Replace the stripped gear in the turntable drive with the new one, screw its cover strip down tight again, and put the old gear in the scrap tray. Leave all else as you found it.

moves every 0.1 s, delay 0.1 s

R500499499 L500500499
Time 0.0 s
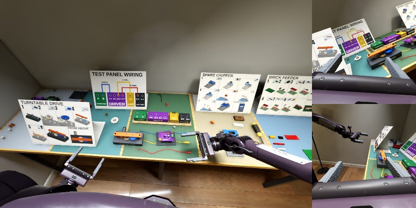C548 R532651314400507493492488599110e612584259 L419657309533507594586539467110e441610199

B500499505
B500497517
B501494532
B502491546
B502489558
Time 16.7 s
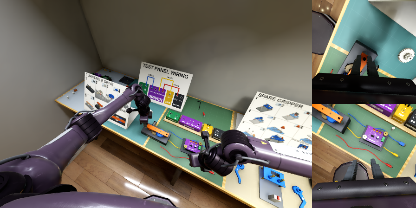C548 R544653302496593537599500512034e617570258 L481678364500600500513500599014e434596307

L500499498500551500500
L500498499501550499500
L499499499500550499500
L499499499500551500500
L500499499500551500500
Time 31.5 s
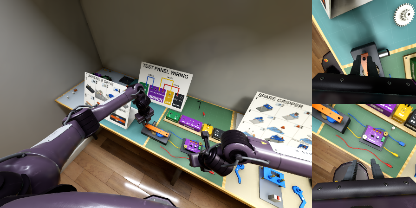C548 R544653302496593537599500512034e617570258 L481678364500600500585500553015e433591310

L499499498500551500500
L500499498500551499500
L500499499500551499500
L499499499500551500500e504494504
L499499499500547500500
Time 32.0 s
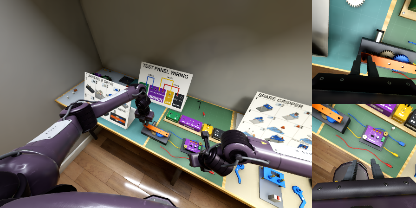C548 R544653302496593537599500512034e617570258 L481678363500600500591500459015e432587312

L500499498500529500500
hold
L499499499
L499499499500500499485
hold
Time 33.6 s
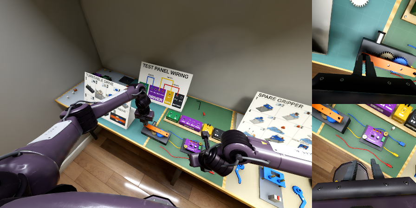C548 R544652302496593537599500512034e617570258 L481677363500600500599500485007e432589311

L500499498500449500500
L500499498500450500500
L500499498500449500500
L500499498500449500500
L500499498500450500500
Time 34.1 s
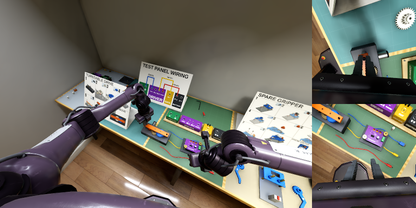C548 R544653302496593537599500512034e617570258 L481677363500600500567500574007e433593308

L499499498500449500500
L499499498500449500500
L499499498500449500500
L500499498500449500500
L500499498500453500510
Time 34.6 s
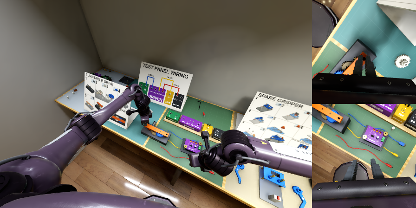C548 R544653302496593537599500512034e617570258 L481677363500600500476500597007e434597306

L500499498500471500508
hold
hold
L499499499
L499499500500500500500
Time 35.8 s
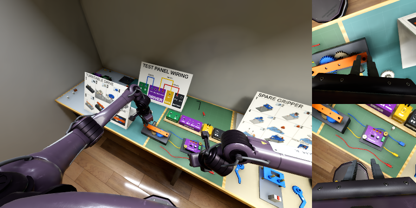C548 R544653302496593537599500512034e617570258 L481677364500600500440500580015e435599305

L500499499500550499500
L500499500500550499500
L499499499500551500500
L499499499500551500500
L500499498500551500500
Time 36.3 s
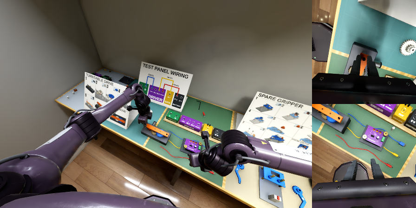C548 R544653302496593537599500512034e617570258 L481677364500600500532500595015e433595308

L500498499500551500500
L499499499500551500500
L499499499500550499500
L499499498500550499500
L499499499501551500500e502495503
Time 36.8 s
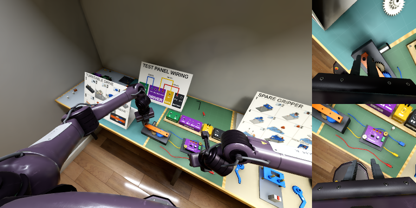C548 R544653302496593537599500512034e617570258 L481677364500600499596500527015e432590310

L500499499501551500500
L500499498500551499500
L499498499500551500500
L499499499500547500500
L500499499500529500500
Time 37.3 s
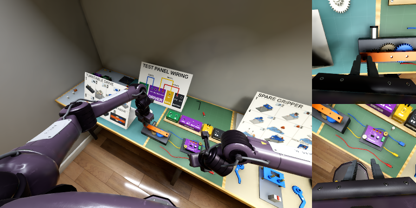C548 R544653302496593537599500512034e617570258 L481677364500600500576500435015e432587312

hold
hold
L500499498500500499485
hold
hold
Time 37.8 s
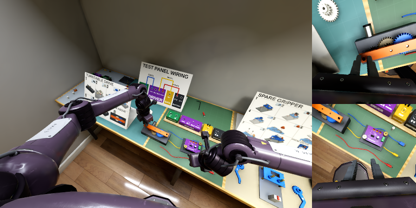C548 R544653302496593537599500512034e617570258 L481677364500600500564500423015e431585313

hold
hold
hold
L499499498500496500500
L499499498500478500500
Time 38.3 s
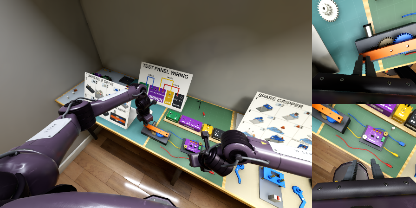C548 R544653302496593537599500512034e617570258 L481677364500600500564500424007e431585313

L500499499500459501500
L500499499500451501500
L500499499500449500500
L500499498500449500500
L500499498500449500500
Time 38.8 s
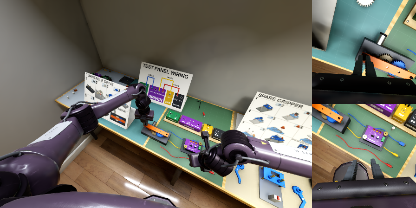C548 R544653302496593537599500512034e617570258 L481677364500600500600500495007e432589311

L500499498500449500500
L499499498500450500500
L499499498500449500500
L500499498500449500500
L500499499500449500500
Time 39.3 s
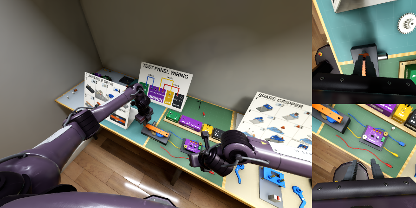C548 R544653302496593537599500512034e617570258 L481677363500600500560500580007e433593308

L500499499500449500500
L499499498500449500500
L499499498500450500500
L500499498500450500500
L500499498500453500510
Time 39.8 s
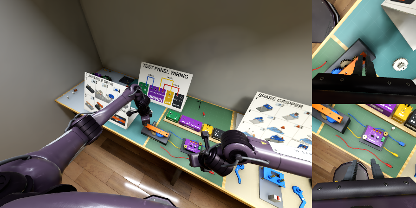C548 R544653302496593537599500512034e617570258 L481677363500600500467500595007e434597306

L499499498500471500508
L499499498500490500500
hold
L500499499
hold
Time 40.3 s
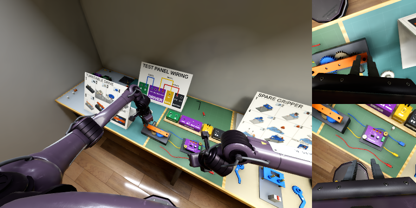C548 R544653302496593537599500512034e617570258 L481677363500600500436500577015e435599305

L500499499500504500500
L499499499500522500500
L499499499500541500500
L500499499500549500500
L500499499500551500500
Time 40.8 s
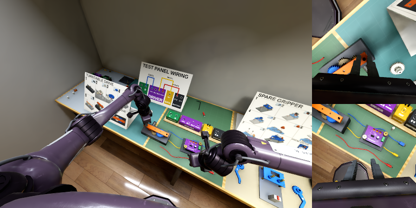C548 R544653302496593537599500512034e617570258 L481678364500600500474500596015e435598306

L499499498500551499500
L499498499500551499500
L499499499500551500500
L499499499500551500500
L499499498500550500500
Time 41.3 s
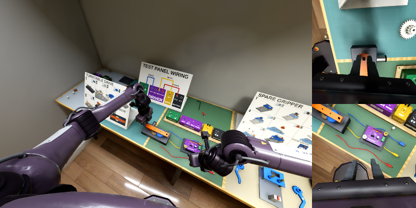C548 R544653302496593537599500512034e617570258 L481678364500600500566500575015e433593309

L500498499501550499500
L500499499500551499500
L499499499500551500500e503495504
L499499499500551500500
L500499498500551500500
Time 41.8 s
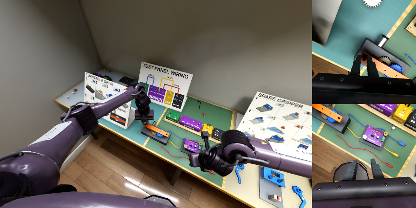C548 R544653302496593537599500512034e617570258 L481677364500600500599500488015e432589311

L500499499501551499500
L499499499500547499500
L499499499500529500500
hold
hold
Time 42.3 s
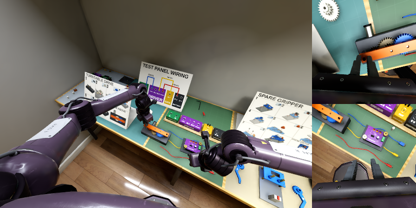C548 R544652302496593537599500512034e617570258 L481677364500600500564500423015e432585313

L499499498500500500485
hold
hold
hold
hold
hold
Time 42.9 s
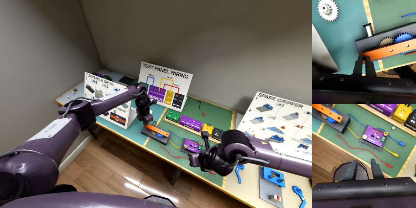C548 R544652302496593537599500512034e617570258 L481677364500600500564500423007e431585313

L500499499500496500500
L500499499500478500500
L500499499500459500500
L500499499500451500500
L500499499501449500500
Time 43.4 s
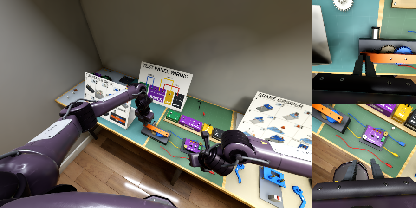C548 R544652302496593537599500512034e617570258 L481677364500600499590500457007e432587312

L500499499501449500500
L499499499500449500500
L499499499500449500500
L499499499500450500500
L499499499500450500500
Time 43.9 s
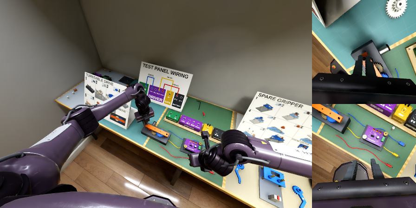C548 R544652302496593537599500512034e617570258 L481677364500600500586500551007e432591310

L499499499500449500500
L499499499500449500500
L499499499500449501500
L499499498500449501500
L499499498500449500500
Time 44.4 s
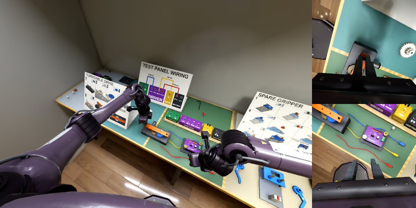C548 R544652302496593537599500512034e617570258 L481677364500600500505500600007e434595307

L499499498500449500500
L499499498500453500510
L499499498500471500508
hold
hold
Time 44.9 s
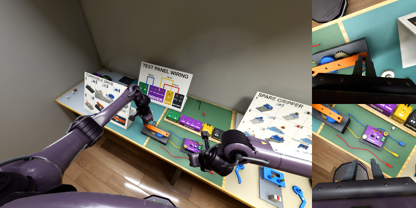C548 R544652302496593537599500512034e617570258 L481677364500600500436500577007e435599305

hold
hold
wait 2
L500499499
L500499499500503500500
L500499499500522500500
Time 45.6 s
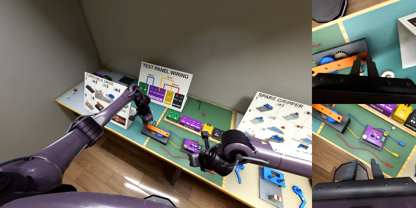C548 R544652302496593537599500512034e617570258 L481677364500600500436500577015e435599305

L499499499500541500500
L499499499500549499500
L500499499500551499500
L499499498500551500500
L499498499500551500500
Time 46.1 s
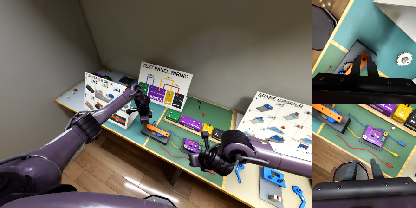C548 R544652302496593537599500512034e617570258 L481677364500600500503500600015e434596307

L500499499500551500500
L500499499500551499500
L499499498500551499500
L499498499501550500500
L499499499501550500500
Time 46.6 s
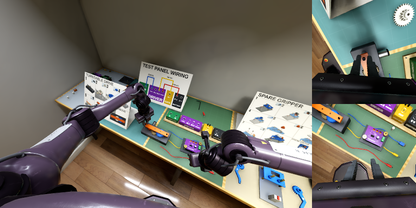C548 R544652302496593537599500512034e617570258 L481677364500600499585500553015e432591310

L500499499500551500500
L500499499500551500500
L500499499500551499500
L499499498500551499500
L499499498500547500500
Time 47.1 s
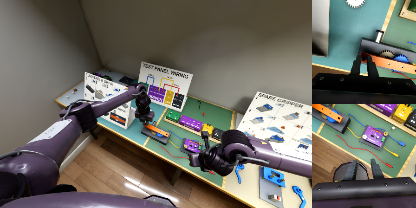C548 R544652302496593537599500512034e617570258 L481677364500600500591500459015e432587312

L499499499500529500500
hold
hold
L500498499500500500485
hold
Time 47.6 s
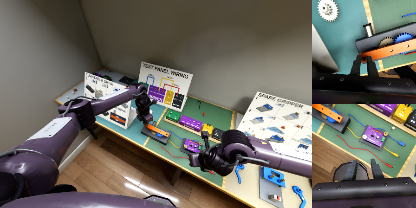C548 R544652302496593537599500512034e617570258 L481677364500600500564500423015e431584313

hold
hold
hold
hold
L499500498500496500500
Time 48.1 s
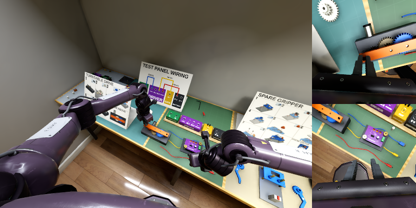C548 R544652302496593537599500512034e617570258 L481677364500600500564500423007e432584313

L499500498500478500500
L499500498500459500500e504511495
L499500498500451500500
L499500498500449500500
L499500498500449500500
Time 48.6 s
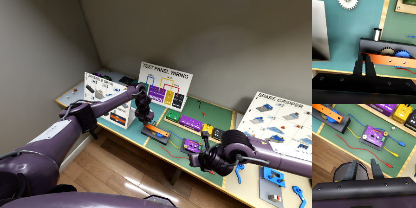C548 R544653302496593537599500512034e617570258 L481677364500600500594500465007e432588311

L499500498500449500500
L500500498500449501500
L500500498500449501500
L500500498500449500500
L500500498500449499500
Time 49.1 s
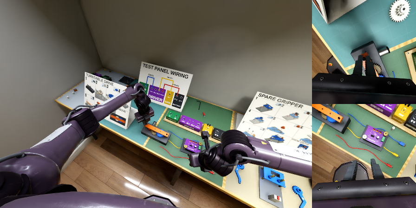C548 R544653302496593537599500512034e617570258 L481677364500600500581500559007e433592309

L500500498500449500500
L500500498500449500500
L500500498500450500500
L500500498500450500500
L500500498500449500500
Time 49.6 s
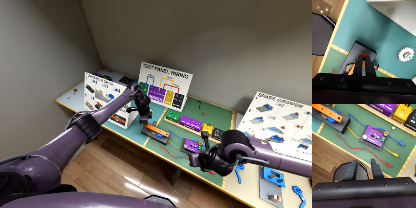C548 R544653302496593537599500512034e617570258 L481677364500600500496500600007e434597306

L500500498500453499510
L500500498500471499508
hold
L500500498499499500500
L500499499
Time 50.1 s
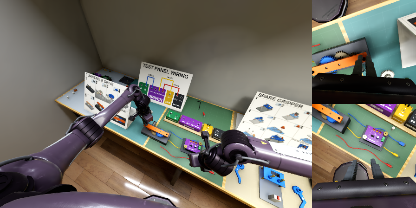C548 R544653302496593537599500512034e617570258 L481677363500600500436500577015e435599304

hold
L499499499500504500500
L499499499501522500500
L499499499501541500500
L499498499500549500500
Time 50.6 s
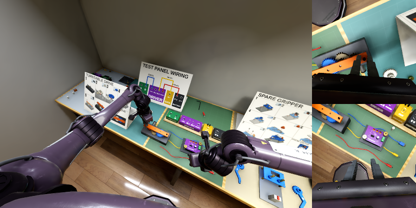C548 R544653302496593537599500512034e617570258 L481677364500600500448500585015e435599305

L500498499500550499500
L500499499500551499500
L500499499500551500500
L499499498500551500500
L499499499500551500500
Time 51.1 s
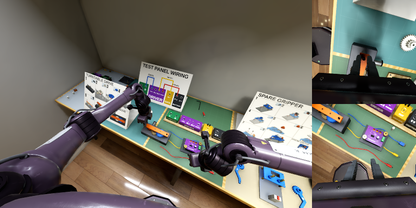C548 R544653302496593537599500512034e617570258 L481677364500600500541500591015e433594308

L499499499500551500500
L499499499500550499500
L500499498500550499500
L500498499501551500500
L499499499501551500500
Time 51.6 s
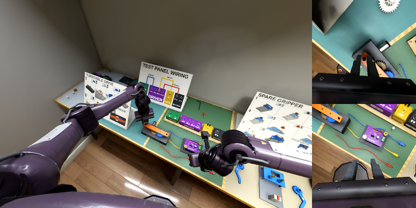C548 R544653302496593537599500512034e617570258 L481677364500600499598500517015e432590311

L499499499500551500500
L499499498500551500500
L500499499500547499500
L500499499500529499500
hold
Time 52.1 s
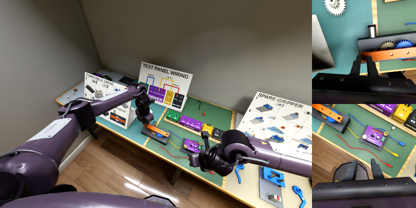C548 R544653302496593537599500512034e617570258 L481677364500600500570500429015e431585313

L499499498500501500500
L500499498500500500485
hold
hold
L499499499
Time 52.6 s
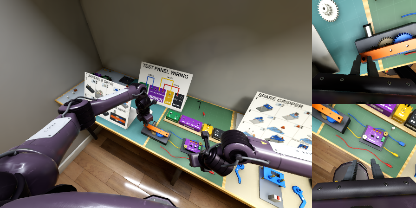C548 R544653302496593537599500512034e617570258 L481677364500600500564500423011e431585313

hold
hold
L499499498500496500500
L499499498500477500500
L499499498500458500500
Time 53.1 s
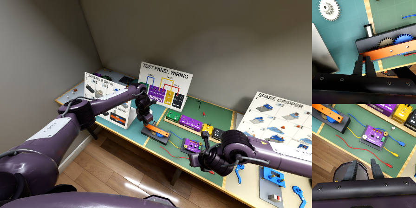C548 R544653302496593537599500512034e617570258 L481677364500600500569500428007e431585313

L500499498500450500500
L500499498500449500500
L500499498500448500500
L500499498499448500500
L499499498499448500500
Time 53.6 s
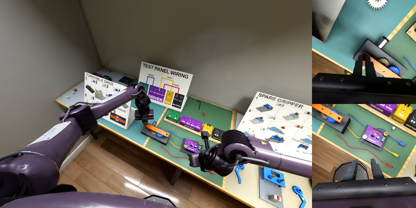C548 R544653302496593537599500512034e617570258 L481677363500600500599500516007e431589311

L499499498500448500500e507510496
L499499498500448501500
L500499498500448500500
L500499498500448500500
L500499498500449500500
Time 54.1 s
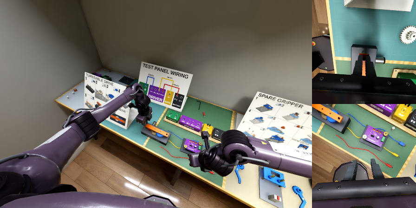C548 R544653302496593537599500512034e617570258 L481677363500600500539500592007e433594308

L500499498500450500500
L500498498500452500500
L499497498500453500500
L499497499499456500500
L500498499499473500500
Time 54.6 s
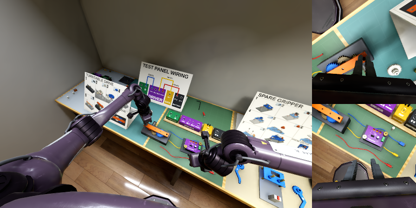C548 R544653302496593537599500512034e617570258 L481676364500600500449500586007e434598305

L500499499500491500500
hold
hold
L499501498
L500502498500500500510
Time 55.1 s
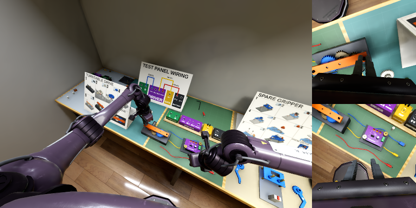C548 R544653302496593537599500512034e617570258 L481676364500600500436500577007e436599305

L500501499500500500508
hold
hold
hold
hold
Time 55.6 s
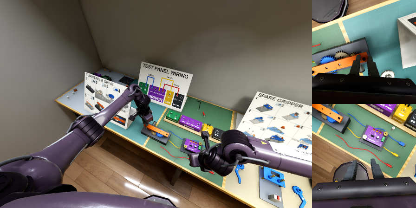C548 R544653302496593537599500512034e617570258 L481677364500600500436500577016e436599305

hold
hold
L499497498500507500500
L499494498500515500500
L499492499501522500500
L500491499501528499500
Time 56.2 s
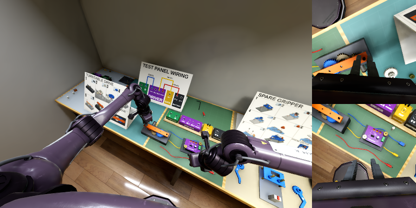C548 R544653302496593537599500512034e617570258 L480676363500600500449500586015e435598305

L501490498500532499500
L502490498500535500500e498484511
L506490496500542500500e498480513
L509489494500549500500e500480513
L513490492500553500500e501476514
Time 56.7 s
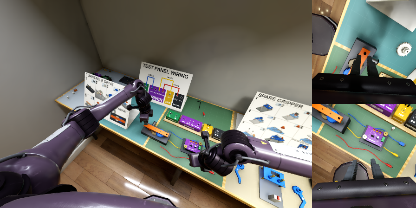C548 R544653302496593537599500512034e617570258 L483671363500600500518500598015e432592309

L517490490500554500519e504470516
L519492488500554500500e508467516
L521494487500554500500e513467515
L523495485500553500500e517475511
L524496484500553500500
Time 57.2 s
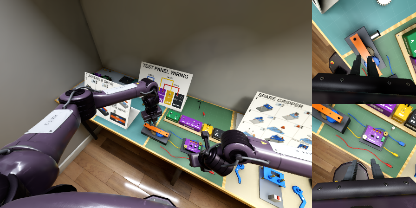C548 R544652302496593537599500512034e617570258 L493667357500600500594500534019e434576317

L525498485500554500500
L524499486500554500500
L522501487499553499500
L519501488500553499500
L517502489500554500500
